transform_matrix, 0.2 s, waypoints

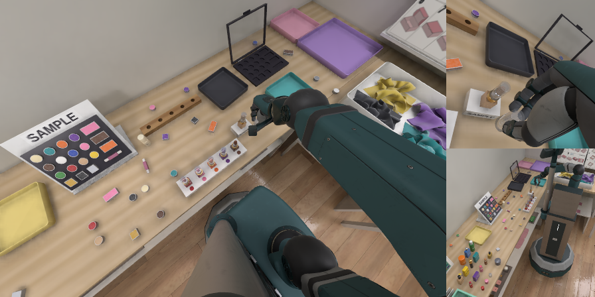R 231 359 155, -2 -2 -100, 47 88 -3, 13, tips 16 33 124, 22 60 125, 4 60 125. Base. Head 52 69. Camera -25 217 606, 23 28 -93, 78 -62 0
matrix: -0.881 0.472 -0.018 0.231 0.473 0.881 -0.022 0.359 0.006 -0.028 -1.000 0.155; gripper: 0.013; thumb: 0.016 0.033 0.124; index: 0.022 0.060 0.125; middle: 0.004 0.060 0.125
base: 0.000 0.000 0.000
head: 0.900 1.200

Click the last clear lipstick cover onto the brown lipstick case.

matrix: -0.921 0.390 -0.025 0.191 0.390 0.920 -0.028 0.364 0.012 -0.035 -0.999 0.156; gripper: 0.000; thumb: 0.018 0.055 0.116; index: 0.021 0.046 0.119; middle: 0.004 0.052 0.122
